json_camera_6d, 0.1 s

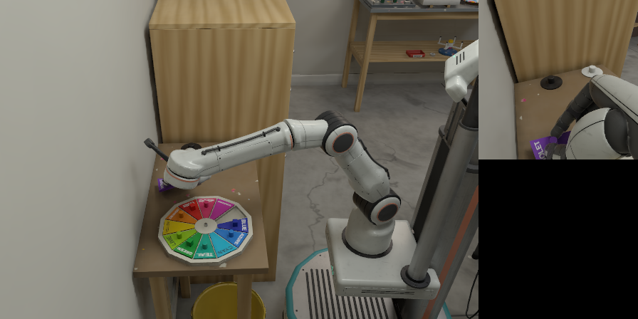R -211 58 1338, -52 45 73, 53 -50 69, 0, tips 21 51 177, 23 82 178, 9 62 97, -14 57 87, -30 57 78. Camera 881, 0 -81 -58
{"arm": {"position": [-0.211, 0.058, 1.338], "rotation": [-0.672, -0.740, -0.017, 0.530, -0.497, 0.687], "gripper": 0.000, "thumb": [0.021, 0.051, 0.177], "index": [0.023, 0.082, 0.178], "middle": [0.009, 0.062, 0.097], "ring": [-0.014, 0.057, 0.087], "little": [-0.030, 0.057, 0.078]}}

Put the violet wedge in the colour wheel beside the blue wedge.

{"arm": {"position": [-0.205, 0.042, 1.324], "rotation": [-0.710, -0.701, -0.067, 0.447, -0.522, 0.727], "gripper": 0.000, "thumb": [0.022, 0.056, 0.175], "index": [0.023, 0.077, 0.176], "middle": [0.009, 0.063, 0.094], "ring": [-0.014, 0.058, 0.084], "little": [-0.030, 0.058, 0.076]}}
